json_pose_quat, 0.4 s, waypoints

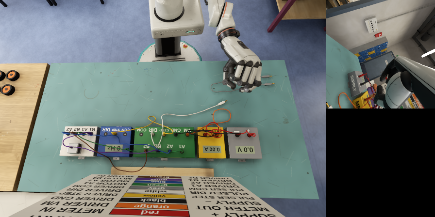R 638 207 175, 72 -19 -67, 64 55 54, 5, tips 24 47 154, 25 86 156, 9 62 106, -14 57 94, -30 55 84. Base. Camera 884 -65 774, -32 -2 -95, 8 100 -5
{"arm": {"position": [0.638, 0.207, 0.175], "rotation": [0.393, 0.463, 0.787, 0.110], "gripper": 0.005, "thumb": [0.024, 0.047, 0.154], "index": [0.025, 0.086, 0.156], "middle": [0.009, 0.062, 0.106], "ring": [-0.014, 0.057, 0.094], "little": [-0.030, 0.055, 0.084]}, "base": [0.000, 0.000, 0.000]}

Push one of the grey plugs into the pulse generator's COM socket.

{"arm": {"position": [0.607, 0.293, 0.153], "rotation": [0.206, 0.597, 0.760, 0.150], "index": [0.025, 0.085, 0.156], "middle": [0.009, 0.062, 0.105], "ring": [-0.014, 0.057, 0.093]}}
